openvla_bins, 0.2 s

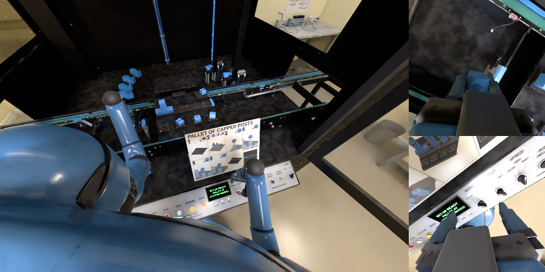R 203 247 742, 1 53 85, 99 10 -7, 94. L -449 -85 810, -20 35 92, 82 -46 35, 42. Base. Head 22 53. Camera 802, 0 -60 -80

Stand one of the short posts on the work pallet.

128 128 128 128 128 128 255 163 116 130 128 133 134 87 128 128 128 128 128
